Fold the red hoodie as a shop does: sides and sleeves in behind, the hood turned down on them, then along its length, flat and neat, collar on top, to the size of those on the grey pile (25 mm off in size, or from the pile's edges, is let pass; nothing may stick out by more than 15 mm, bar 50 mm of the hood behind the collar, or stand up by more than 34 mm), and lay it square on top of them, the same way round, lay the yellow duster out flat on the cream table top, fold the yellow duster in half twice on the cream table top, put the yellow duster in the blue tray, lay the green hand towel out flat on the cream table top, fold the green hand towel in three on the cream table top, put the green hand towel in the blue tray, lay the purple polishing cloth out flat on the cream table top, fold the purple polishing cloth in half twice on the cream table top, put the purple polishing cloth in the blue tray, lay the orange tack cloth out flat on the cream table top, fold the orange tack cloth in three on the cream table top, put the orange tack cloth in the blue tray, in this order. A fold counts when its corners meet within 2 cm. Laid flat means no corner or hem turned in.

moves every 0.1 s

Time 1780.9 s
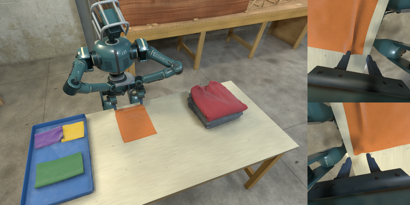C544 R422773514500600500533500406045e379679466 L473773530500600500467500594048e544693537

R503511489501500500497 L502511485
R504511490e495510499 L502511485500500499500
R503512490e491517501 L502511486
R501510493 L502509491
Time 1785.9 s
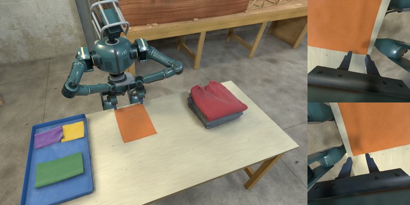C544 R423772513500600501534501406040e374685466 L474773530501600500467501594040e545693538

R499507503 L498507505
R499509505 L498508505
R499509505499501499500 L498508504
R498508504 L498509505
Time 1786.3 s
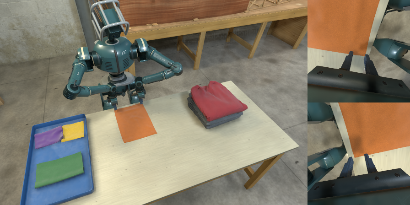C544 R423776515500600500533500406034e375688466 L474776532501600500467501594034e544696538

R498508504e504504500 L498508505499500500500
R499508504 L498507504
R499508503 L498507505e497504498
R499508502 L499507503
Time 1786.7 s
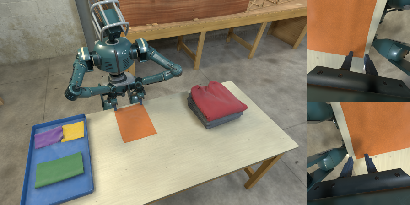C544 R422780517500600500533500405034e377691467 L473780534501600499467501594034e543699537

R500507500 L499506500
R501506500 L500506500
R501506500 L500506500
R500506500 L500506500
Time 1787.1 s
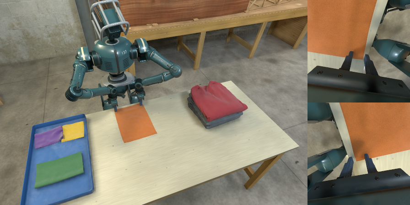C544 R422783517500600500533500405034e377693467 L473782534501600499467501594034e543701537

R500505500 L500506500
R500503500
hold
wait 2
R500501500 L500501500
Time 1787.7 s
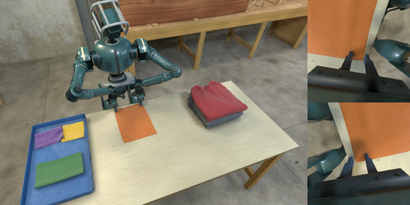C544 R422784517500600500533500406034e377694467 L473784534501600499467501594034e542702537

R500502500 L500502500
R500503500 L500503500
R500503500 L500503500
R500503500 L500503500
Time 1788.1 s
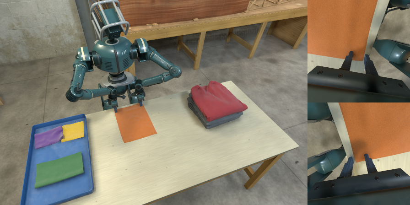C544 R422785517501600499533499405034e378695467 L473785534501600499467501594034e542702537

R500503500500500500500
hold
R500502500
hold
R500502499500500500496 L500502500500500500496
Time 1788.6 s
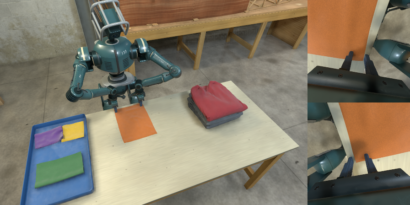C544 R422785517501600499533499406034e378695467 L473785534501600499467501594034e542702537

L500502499
R500502499501500500496 L500502498500500501490
R500502499 L501502497500500501496
R501502498501500500495 L502502498500500500490
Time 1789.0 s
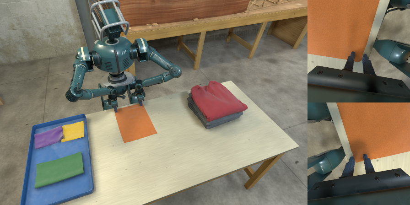C544 R422785516501600499533499406027e377695467 L473785534500600499467501594026e542702537

L501503498500499500497
R500502498500500500497 L501503497500499500494
L502502497
R500503498501500501496 L502502497499500500493
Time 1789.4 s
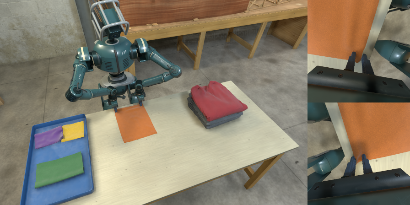C544 R422785516501600499533498406020e377694467 L473785533500600499467501594019e543701537

R501502497
R501502498500500500497 L501503498500500499497
R501503498 L502503497
R500502498500500500497 L502502497500500500497
